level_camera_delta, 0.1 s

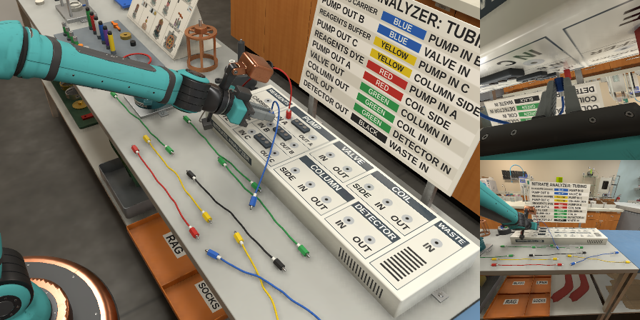R 73 675 966, 84 47 26, -29 0 96, 14. Camera 769, 0 65 76, 100 0 0

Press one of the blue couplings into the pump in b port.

R500503498500500500486
